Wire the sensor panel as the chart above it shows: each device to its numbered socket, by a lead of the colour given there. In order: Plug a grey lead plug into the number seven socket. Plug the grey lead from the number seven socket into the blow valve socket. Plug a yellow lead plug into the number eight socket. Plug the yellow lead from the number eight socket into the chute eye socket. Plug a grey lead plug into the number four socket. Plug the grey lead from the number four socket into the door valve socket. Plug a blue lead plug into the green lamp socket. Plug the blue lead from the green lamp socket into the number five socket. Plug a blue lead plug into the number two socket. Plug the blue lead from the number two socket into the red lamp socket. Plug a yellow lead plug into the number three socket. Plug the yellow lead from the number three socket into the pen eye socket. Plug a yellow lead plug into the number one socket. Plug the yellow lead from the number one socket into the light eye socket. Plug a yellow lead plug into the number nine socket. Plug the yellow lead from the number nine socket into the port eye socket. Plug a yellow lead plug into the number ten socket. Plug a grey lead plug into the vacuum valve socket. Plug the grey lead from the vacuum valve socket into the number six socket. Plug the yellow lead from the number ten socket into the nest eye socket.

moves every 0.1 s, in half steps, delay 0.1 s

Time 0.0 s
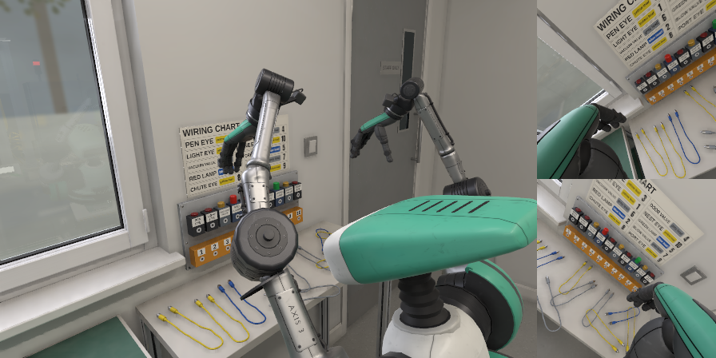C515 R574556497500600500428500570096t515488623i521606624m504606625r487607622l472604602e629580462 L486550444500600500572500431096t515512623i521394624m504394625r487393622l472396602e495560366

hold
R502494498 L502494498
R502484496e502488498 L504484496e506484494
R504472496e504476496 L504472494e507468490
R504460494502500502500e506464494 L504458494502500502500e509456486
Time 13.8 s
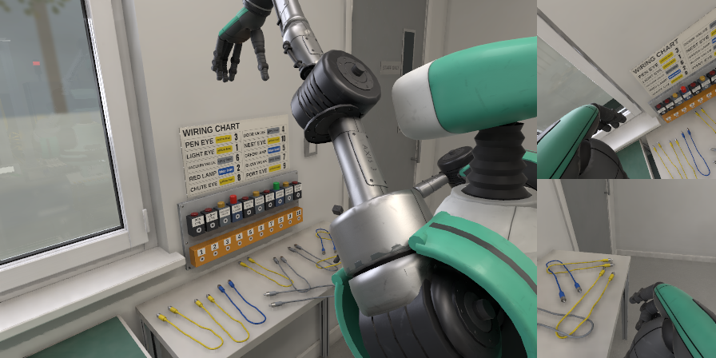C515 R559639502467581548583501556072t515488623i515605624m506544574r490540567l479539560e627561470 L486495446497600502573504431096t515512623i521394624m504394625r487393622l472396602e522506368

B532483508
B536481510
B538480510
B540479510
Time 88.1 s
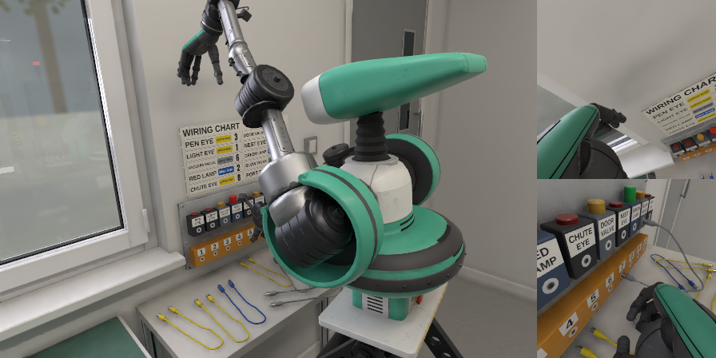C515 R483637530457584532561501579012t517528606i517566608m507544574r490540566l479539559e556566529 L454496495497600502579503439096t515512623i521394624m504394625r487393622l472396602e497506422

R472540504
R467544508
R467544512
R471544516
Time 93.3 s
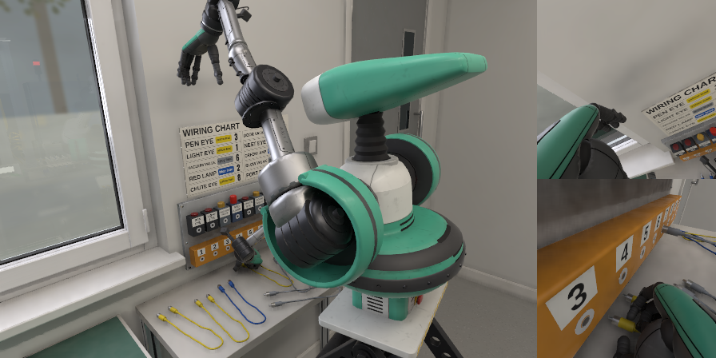C515 R465668537458585533561500579012t517528606i517566608m507544574r490540566l479539559e539583514 L454496495497600502579503439096t515512623i521394624m504394625r487393622l472396602e497506422

R498504498
R498504496
hold
R500500500m499500501
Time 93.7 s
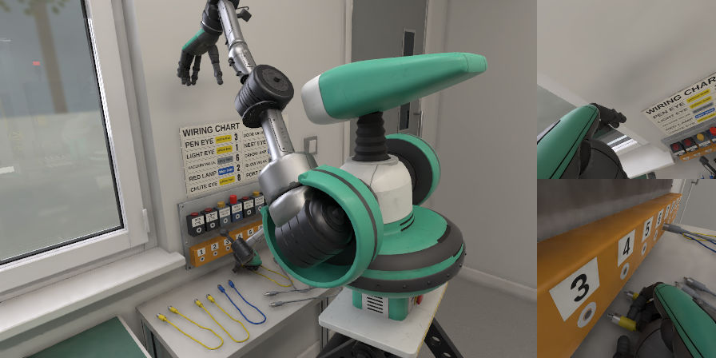C515 R465669536458584533561500579012t518528606i517566608m507544574r490540566l479539559e538584513 L454496495497600502579503439096t515512623i521394624m504394625r487393622l472396602e497506422

hold
hold
hold
hold
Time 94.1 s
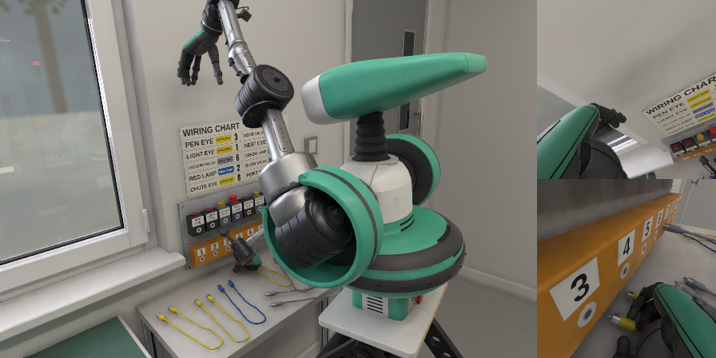C515 R465669537458585533561500579012t518528606i517566608m506543574r490540566l479539559e538584513 L454496495497600502579503439096t515512623i521394624m504394625r487393622l472396602e497506422

hold
hold
Rt500503500i500497500
Rt500505500i501495500
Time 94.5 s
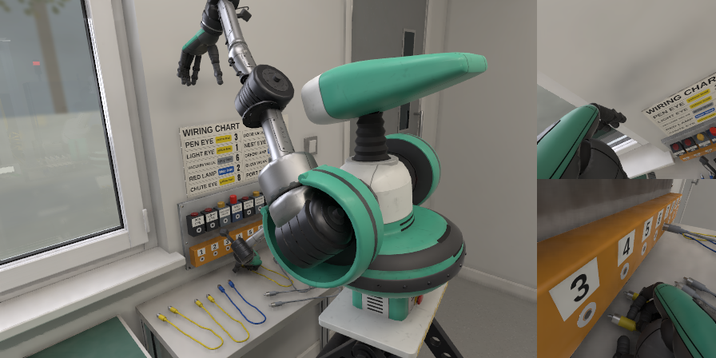C515 R465669537458585533561500579012t518528606i517566608m506543574r490540566l479539559e538584513 L454496495497600502579503439096t515512623i521394624m504394625r487393622l472396602e497506422

R502500502i501495500
Ri500500499
R502500502
R502500502t500501500
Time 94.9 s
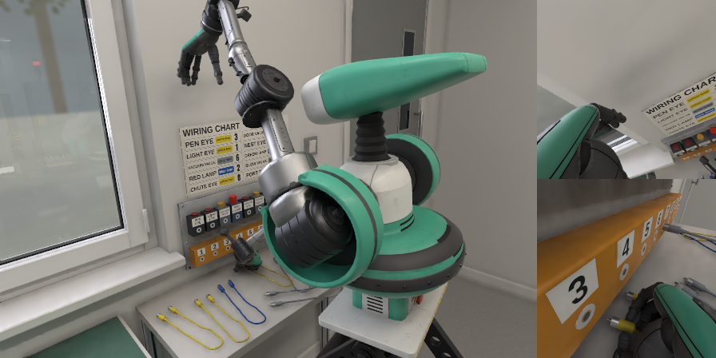C515 R465669537458585533561500579005t518533606i518563608m506543574r490540566l479539559e539584513 L454496495497600502579503439096t515512623i521394624m504394625r487393622l472396602e497506422

R502500502t500502500
hold
Rt500503500
hold
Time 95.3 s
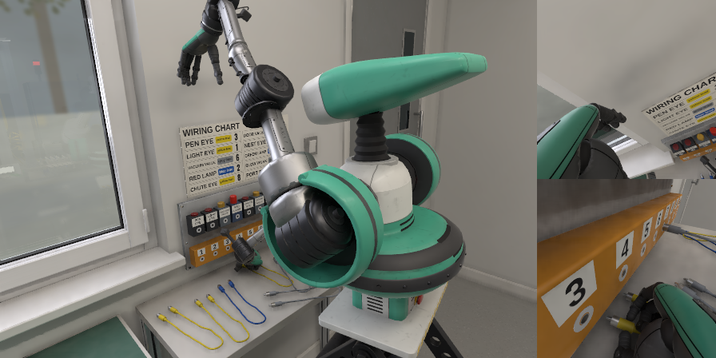C515 R465669537458585533561500579004t518535606i518564607m506544574r490540566l479539559e539584514 L454496495497600502579503439096t515512623i521394624m504394625r487393622l472396602e497506422

hold
Rt500499500
Rt500498499i500498500m500500499
Rt500501498i500496499m501500497r500501498l500500498
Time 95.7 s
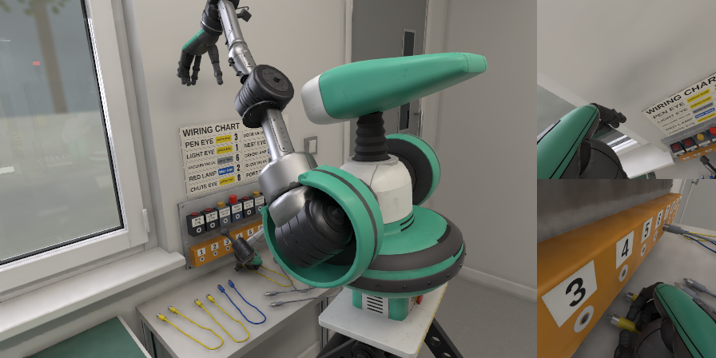C515 R465669537458585533561500579003t518536606i518564607m506544574r490540566l479539559e539584514 L454496495497600502579503439096t515512623i521394624m504394625r487393622l472396602e497506422

Rt500504497i501494498r500500497l501500497
Rt500504498m500500497
Rm500500497r500500497l501501497
R502498498t501506498i501494498m500500497r500500497
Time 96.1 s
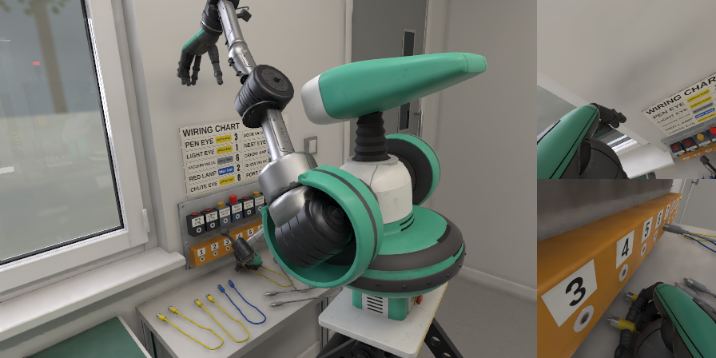C515 R465669537458585533561500579001t518536605i518561607m506544571r490540563l479539556e539584514 L454496495497600502579503439096t515512623i521394624m504394625r487393622l472396602e497506422

R504494496t501511495i502490495m500500497l500500498
R506490494t501513493i502487493m500500497r500501497l500500498
R509488490t501514493i502487493m500500497l500500498
R513486489m500500497r500501497l500501498
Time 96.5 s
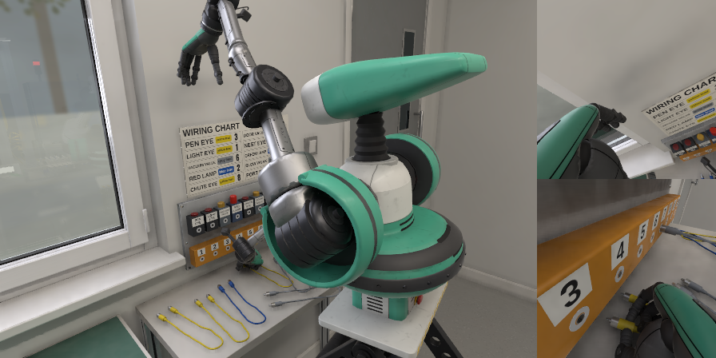C515 R466668536458585533561500579000t518537605i518560607m506544567r490541560l479540554e539583514 L454496495497600502579503439096t515512623i521394624m504394625r487393622l472396602e497506422

R515482485t502514492i503486493m500500497l500501498
R515478483i503486492m500501498r500501498
R515476483498502500500i503485492m500501498l500501499
R515472487498504498500
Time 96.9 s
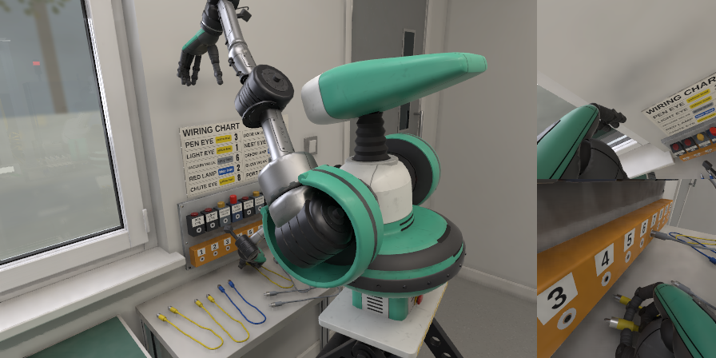C515 R469664533458585533561500579000t517538605i522560607m506544564r490542557l478541551e542581517 L454496495497600502579503439096t515512623i521394624m504394625r487393622l472396602e497506422

R516470493496504498500t503515491r500501499
R520470499496506500500
R522468503496506500500
R524466507496506498500
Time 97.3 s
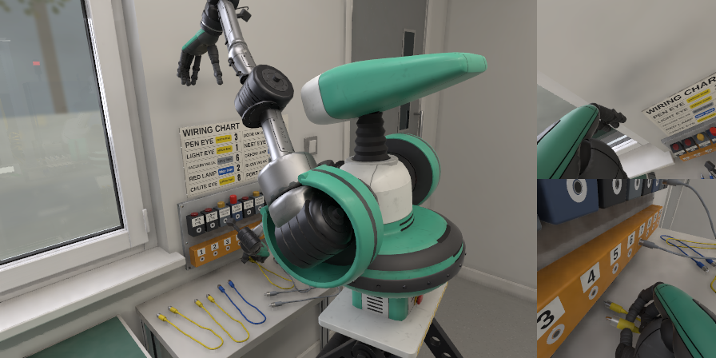C515 R473658532460586532564501577000t518538605i518560607m506545563r490543556l478542551e545577520 L454496495497600502579503439096t515512623i521394624m504394625r487393622l472396602e497506422

R528466510496506498500
R527466512496506500500
R531468514494508500500
R531470518494506498500
